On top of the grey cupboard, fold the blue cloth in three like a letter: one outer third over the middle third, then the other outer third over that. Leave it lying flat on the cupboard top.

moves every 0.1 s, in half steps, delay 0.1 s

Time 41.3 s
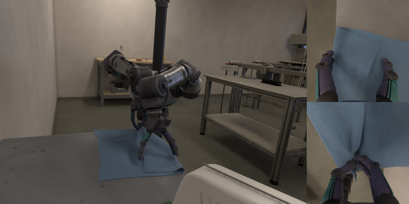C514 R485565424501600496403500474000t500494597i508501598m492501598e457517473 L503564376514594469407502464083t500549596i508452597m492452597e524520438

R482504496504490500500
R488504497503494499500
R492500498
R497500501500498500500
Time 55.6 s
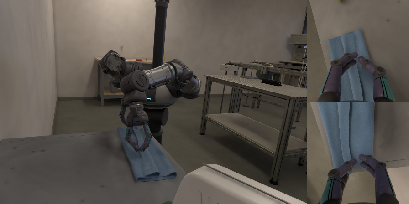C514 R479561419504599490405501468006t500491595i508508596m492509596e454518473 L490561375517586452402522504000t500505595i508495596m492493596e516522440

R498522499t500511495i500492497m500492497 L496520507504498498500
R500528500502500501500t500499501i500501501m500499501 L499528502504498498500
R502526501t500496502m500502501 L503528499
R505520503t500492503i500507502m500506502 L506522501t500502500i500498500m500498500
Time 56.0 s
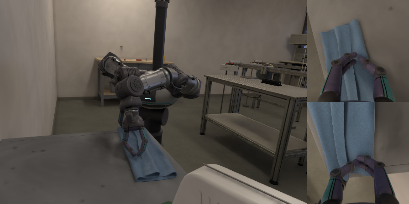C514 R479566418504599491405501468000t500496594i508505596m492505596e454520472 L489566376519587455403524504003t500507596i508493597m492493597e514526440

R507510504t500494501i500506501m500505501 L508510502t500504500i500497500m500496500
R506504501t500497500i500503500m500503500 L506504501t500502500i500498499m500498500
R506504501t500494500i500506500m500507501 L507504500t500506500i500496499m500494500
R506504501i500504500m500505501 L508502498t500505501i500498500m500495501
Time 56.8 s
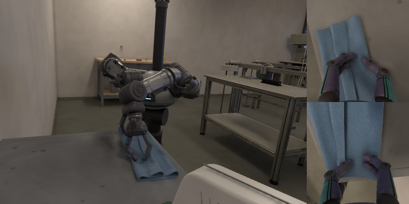C514 R481568419504599490405500468020t500484596i508516596m492514596e454520472 L492567376517587454402521503015t500513595i508487597m492485597e519521439

R506504501t500490500i500504500m500513501 L507502500499500506500t500512502i500494500m500497500
R506504501t500493500i500502500 L507502500497500505500i500497500m500498500
R506504501t500491499i500505500m500515500 L507504500497500505500t500513501i500494500m500495500
R506504501m500514501 L507504500500500504500t500509501i500498500m500498500
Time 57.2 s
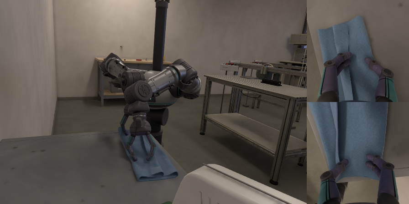C514 R483568420504599490405500468033t500476596i508521597m492520596e455520473 L493567376513587452401516503026t500520596i508483597m492483597e523518439

R506504501t500492499i500507500m500517500 L506504499500500504500t500512500i500495500m500495500
R504502500t500496500i500506500m500515500 L506504499t500509500i500497500m500497500
R504502500t500498501i500508500m500516500 L506504499501500503500t500512500i500494500m500494500
R504504500i500507500m500514500 L506504499501500503500t500509500i500497500m500496500
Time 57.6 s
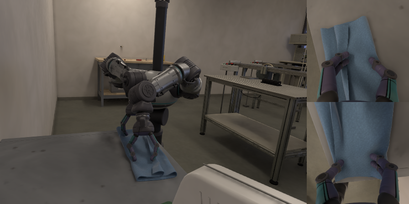C514 R484568420504599490405500468048t500469595i508528597m492530596e456519473 L495567376510587451401513503037t500527596i508478597m492479597e525517439

R506504501t500497501i500507500m500514499 L506504499499500502500t500511500i500494500m500494500
R506504501t500495501i500502500 L507504500499500502500t500508500i500496500m500496500
R506504501t500490500i500501500m500514498 Lt500510499i500494500m500494500
R506504501500500500500t500490500i500499500m500510499 L506504499501500503500t500507499
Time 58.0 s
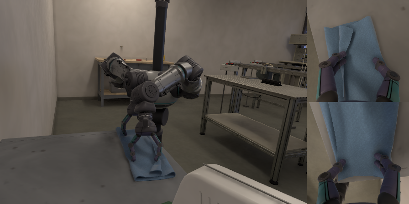C514 R485568420504599490405500468053t500471596i508534597m492537596e457519473 L496567376508587451401510503050t500534596i508473597m492473597e527516439

R505504503t500488499i500502500m500511498 L507504500t500509499i500493500m500493500
R505502503t500490499m500505499 L507502500t500504500i500497500m500496500
R506502501t500488498i500507500m500497501 L507502500500502500500t500506500i500494500m500494500
R506502501t500490498i500507500m500493502 L506502499t500502500i500497500m500497500
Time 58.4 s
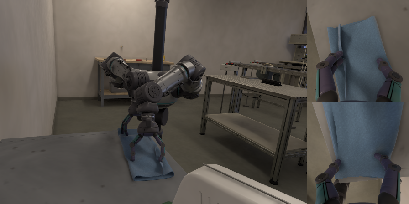C514 R486568421504599490405500468069t500460596i508535597m492547595e457519473 L497567376506587451400509503062t500541595i508467597m492467597e529515439

Rt500496500i500506500m500493502 L506502499500500500500t500504500i500495500m500495500
Rt500503501i500504500m500494501 L506502501t500501501i500498500m500498500
Rt500506502 L507502500500500500500t500503500i500495499m500495499
Rt500505501m500494501 L507502500499500502500t500500501i500497500m500497500
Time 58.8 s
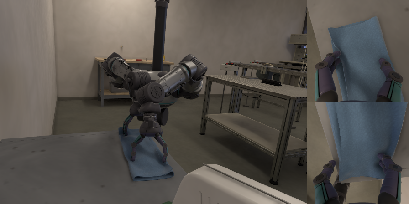C514 R487568421503599490405500468074t500456595i508540597m492542596e457519473 L498567376505587451400508503071t500545595i508463597m492463597e530515439

L507502500t500501500i500494500m500494500
R500496500m500494501 L507498500t500504500i500492500m500492500
R500482500498500499500t500501500 L504484500
R500474500t500502500i500499500m500495501 L500474500
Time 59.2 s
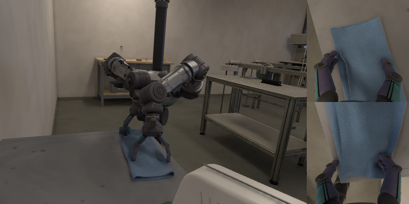C514 R487567421503599490405500468069t500460596i508541597m492539597e457518473 L500567376505587450400507503083t500549595i508455597m492455597e531514439

R499480502t500508501i500492501m500494501 L500480500500500500500t500499501
Rt500499500i500498500m500503500 L500492500t500498501
Rt500498500 L500498500
Lt500498501
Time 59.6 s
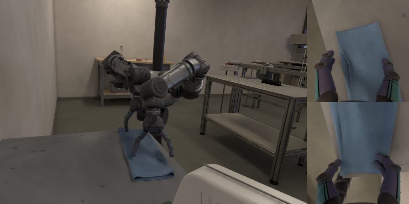C514 R487564421504599489405500468063t500463597i508538597m492536597e457517474 L500564376505587450400507503083t500549596i508453597m492453597e532513439

R500492500t500496499i500503499m500504499 L501490503t500501500i500498500m500498500
R498464503498500499500t500494500i500506500m500506500 L501464506
R493438507t500491500i500509500m500509500e491476511 L503440511
R483428516t500492500i500508500m500508500 L505428522
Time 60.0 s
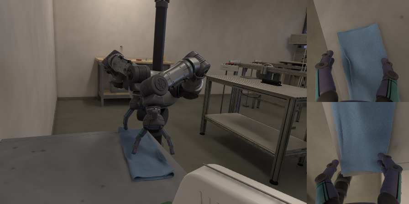C514 R486559421504599489405500468075t500456596i508543597m492543597e457514475 L500559377505587450400507503083t500549596i508451597m492451596e533510441

R476428523 L507428530e515454528
R470434529502500501500m500502500 L509434539e519452533
R468444529 L511444542
R473460525 L511460535
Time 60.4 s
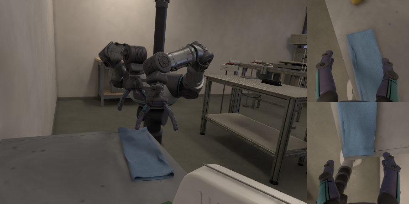C514 R480543427504599489405500468083t500450596i508549597m492550597e451506480 L502543385505587450400507503083t500550596i508451597m492451597e537500447

R481476519 L508476526
R490488508 L503488514
hold
R500500500
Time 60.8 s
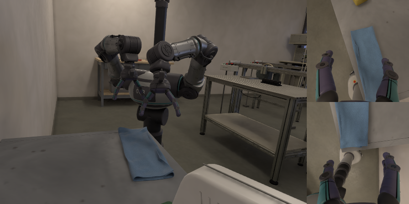C514 R477540429504599489405500468083t500450596i508549597m492550597e448503482 L503540388505587450400507503083t500550596i508451597m492451597e539498450

hold
hold
hold
hold
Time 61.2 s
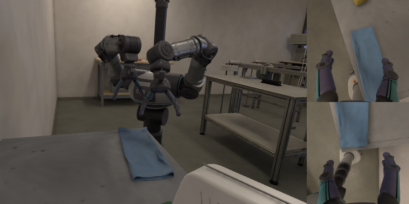C514 R477540429504599489405500468083t500450596i508549597m492550597e448503482 L503540388505587450400507503083t500550596i508451597m492451597e539498449

hold
hold
hold
hold
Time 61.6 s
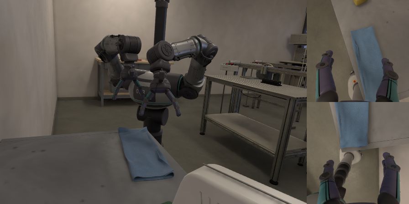C514 R477540429504599489405500468083t500450596i508549597m492550597e448503482 L503540388505587450400507503083t500550596i508451597m492451597e539498449

done
